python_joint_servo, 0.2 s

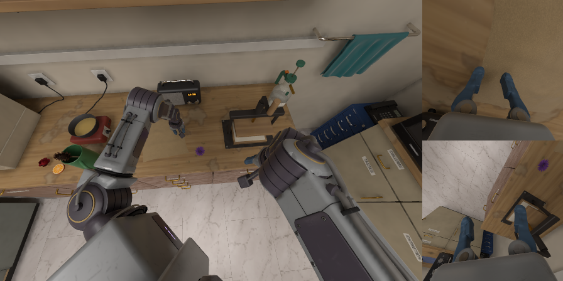R joints 145 -5 54 88 49 -56 6, 368 -7 370, 0 0 -100, 0 100 0, 72. L joints 102 27 -17 78 -13 -23 31, 365 443 42, 0 0 -100, -82 57 0, 29. Torso joints 664. Base. Camera 204 40 784, 30 28 -91, 67 -74 0
right.servo_j([2.536, -0.082, 0.937, 1.544, 0.848, -0.978, 0.109])
right.gripper.move(0.072)
left.servo_j([1.776, 0.475, -0.303, 1.356, -0.224, -0.397, 0.533])
left.gripper.move(0.029)
torso.move(0.664)
base.move(0.000, 0.000, 0.000)

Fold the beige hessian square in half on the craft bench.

left.servo_j([1.668, 0.493, -0.256, 1.271, -0.229, -0.378, 0.542])
